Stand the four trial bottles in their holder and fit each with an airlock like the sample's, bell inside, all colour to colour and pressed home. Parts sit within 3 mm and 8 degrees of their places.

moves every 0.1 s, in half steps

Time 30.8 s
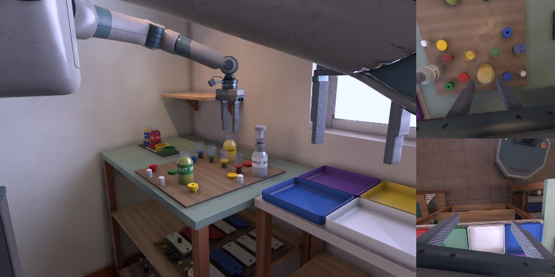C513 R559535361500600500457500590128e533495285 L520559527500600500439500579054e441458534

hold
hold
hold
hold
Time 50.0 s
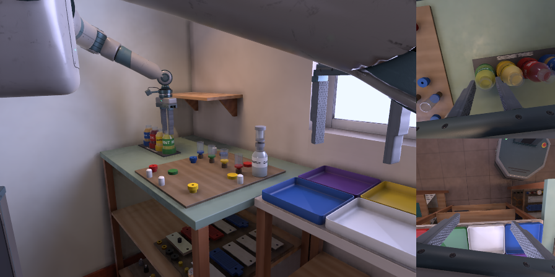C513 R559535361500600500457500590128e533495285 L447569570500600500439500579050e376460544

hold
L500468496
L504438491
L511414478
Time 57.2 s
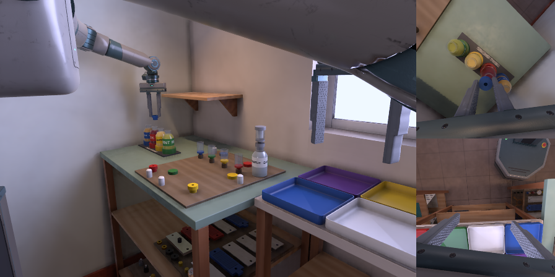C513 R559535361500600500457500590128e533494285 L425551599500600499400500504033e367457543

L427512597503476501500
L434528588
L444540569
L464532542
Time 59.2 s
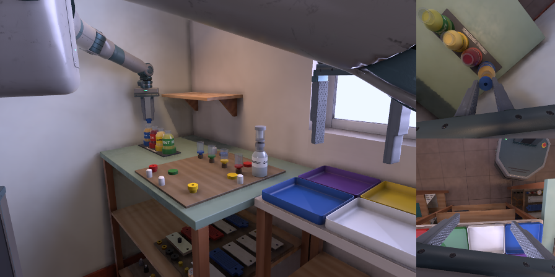C513 R559535361500600500457500590128e533494285 L414558614500600500400500497033e375461544

L493506488
L495506491
L496504493
hold
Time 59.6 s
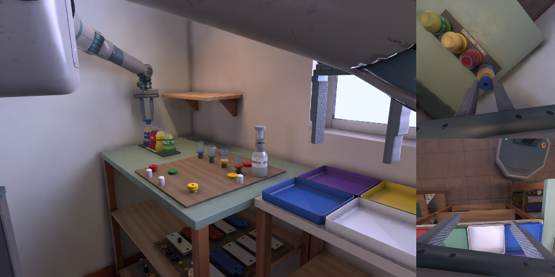C513 R559535361500600500457500590128e533494285 L413560613500600500400500497033e374461544

L498498496
hold
hold
hold
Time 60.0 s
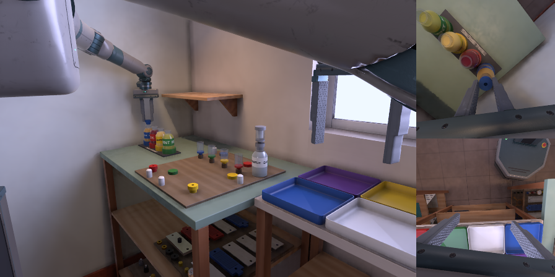C513 R559535361500600500457500590128e533494285 L413560613500600500400500497033e373461544

hold
L498498496
L498502496
L498508496
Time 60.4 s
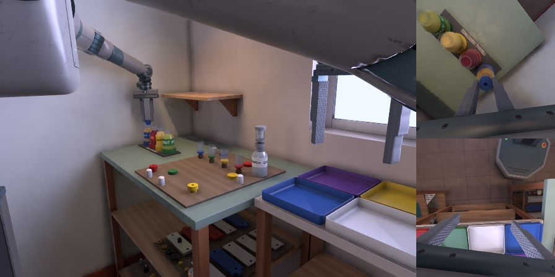C513 R559535361500600500457500590128e533494285 L413560613500600500400500497033e374461544

hold
hold
hold
hold
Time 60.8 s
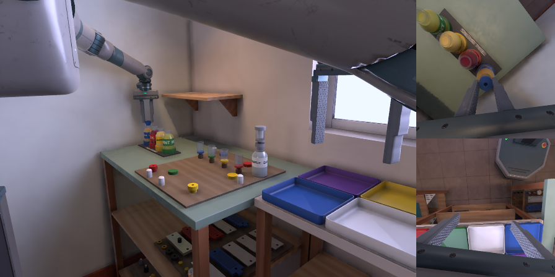C513 R559535361500600500457500590128e533494285 L413561613500600500400500497033e374462544

L498504496
L498510496
L498516496
L498516496
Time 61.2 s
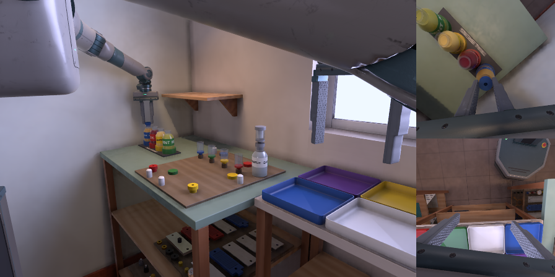C513 R559535361500600500457500590128e533494285 L413563613500600500400500497033e375462544

hold
hold
L498500496
L498496496
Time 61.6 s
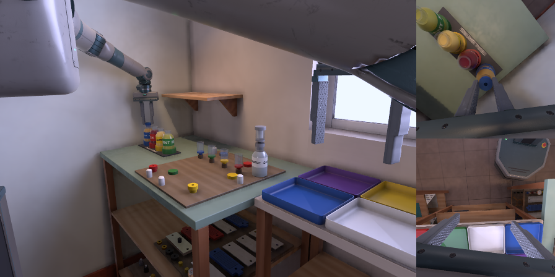C513 R559535361500600500457500590128e533494285 L413564613500600501400500496033e375463544

L496494497
L496492497
L496490497
hold
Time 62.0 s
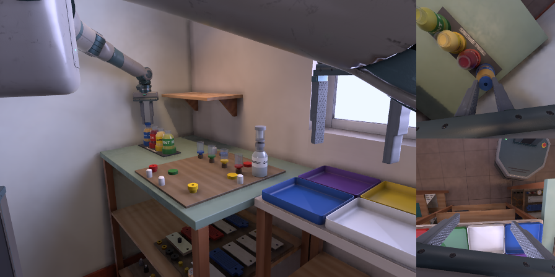C513 R559535361500600500457500590128e533494285 L413564613500600500400500497033e374462544

hold
hold
hold
hold
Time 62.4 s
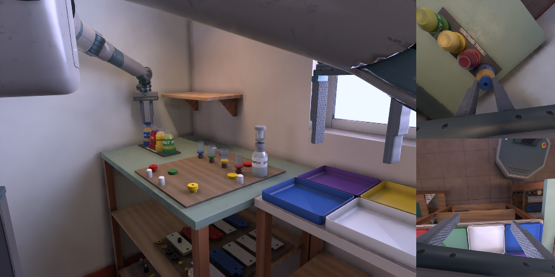C513 R559535361500600500457500590128e533494284 L413563613500600501400500497033e374462544

L498496496
L498500496
hold
L498498496500500500517
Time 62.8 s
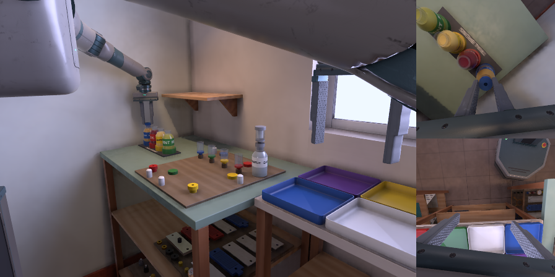C513 R559535361500600500457500590128e533494284 L413564613500600500400500497033e374463544

hold
hold
hold
hold
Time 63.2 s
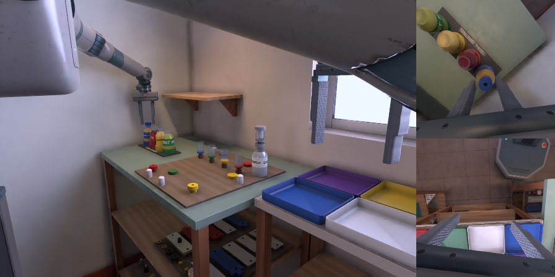C513 R559535361500600500457500590128e533494285 L412564613500600500400500497050e374463544

hold
L501468490e491484500
L505442479e471472497
L512438448
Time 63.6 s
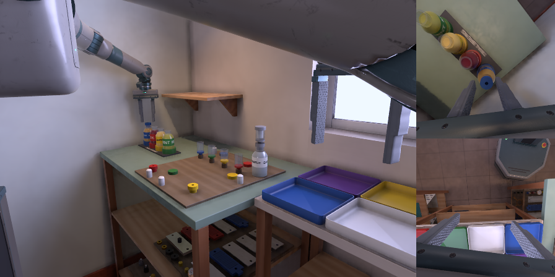C513 R559535361500600500457500590128e533494285 L413559612500600501400500497050e372461544

L519454414
L527480387
L531500374
L530516367
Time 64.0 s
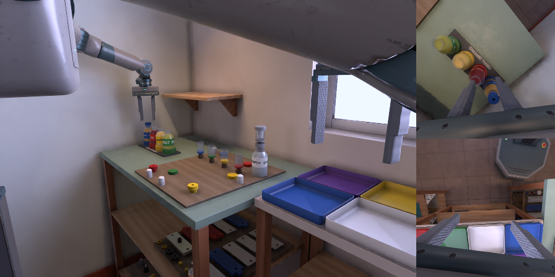C513 R558535361500600500457500590128e533494285 L417556597500600501400500497050e360459541

L529522366497500499505
L533526364
L534526363
L532528359497500499497
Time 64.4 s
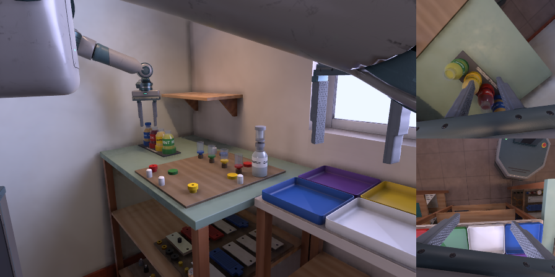C513 R559535361500600500457500590128e533495285 L422560576500600501400500497055e353460538

L530524358
L531524357
L534522358
L534522358
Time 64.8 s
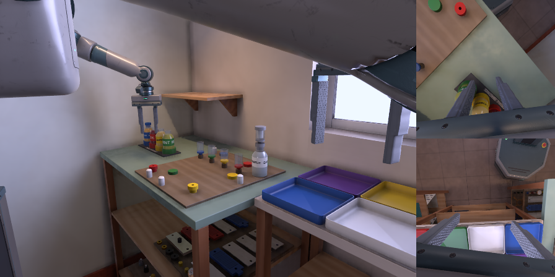C513 R559535361500600500457500590128e533495285 L428565551500600501400500496052e352460538

L531522357
L531522357499500498504
L531522360
L532524362500500500497e574508523
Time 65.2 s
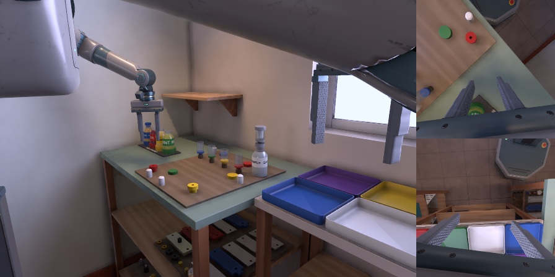C513 R559535361500600500457500590128e533495285 L433569529500600501400500496054e358461540

L530528363498500501500e589510524
L526532365e599514523
L524536373e604524519
L519544394e599528514
